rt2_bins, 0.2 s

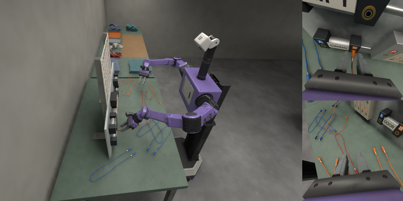R 452 -310 135, 28 69 -67, 93 -37 0, 28. L 630 207 107, 75 0 -66, 0 -100 0, 28. Base. Camera 591 924 954, -15 -76 -64, -99 13 8

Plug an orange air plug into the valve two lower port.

0 97 148 116 128 127 159 132 113 127 141 130 129 130 178 128 128 128
